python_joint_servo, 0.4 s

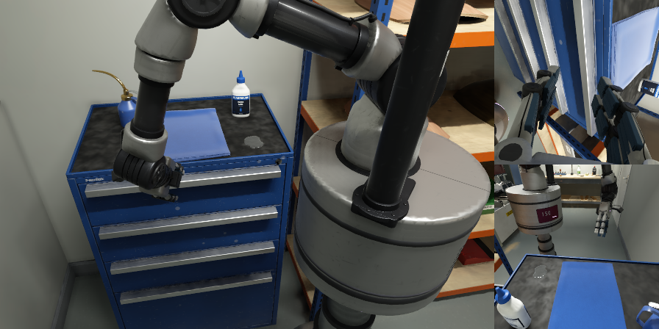R joints -41 60 103 -66 50 79, 473 149 254, 38 -59 -71, 21 -69 69, 54. Torso joints 280. Camera -89 638 824, 46 -68 -58, -83 -56 1
arm.servo_j([-0.717, 1.051, 1.790, -1.158, 0.864, 1.373])
arm.gripper.move(0.054)
torso.move(0.280)

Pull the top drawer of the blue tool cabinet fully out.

arm.servo_j([-0.774, 1.295, 1.718, -1.390, 1.085, 1.549])
